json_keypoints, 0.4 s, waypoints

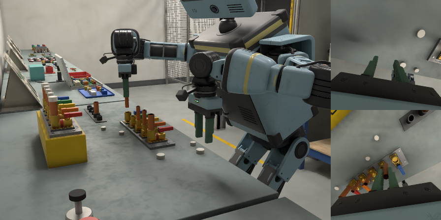R 497 -131 143, 0 0 -100, -33 -94 0, 14. L 406 316 90, 0 0 -100, 2 -100 0, 44. Base. Camera 877 1118 408, -39 -89 -25, -91 40 -1
{"right": {"points": [497.8, -130.9, 262.6, 503.1, -115.4, 142.5, 491.8, -147.4, 142.7]}, "left": {"points": [405.3, 316.3, 210.4, 406.1, 284.1, 90.5, 405.1, 347.6, 90.3]}, "base": [0.0, 0.0, 0.000]}

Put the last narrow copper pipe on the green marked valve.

{"right": {"points": [484.4, -102.1, 240.8, 488.6, -88.4, 120.8, 478.9, -115.9, 120.9]}, "left": {"points": [405.3, 316.4, 210.3, 406.2, 284.2, 90.4, 405.1, 347.7, 90.1]}, "base": [-0.1, 0.1, 0.000]}
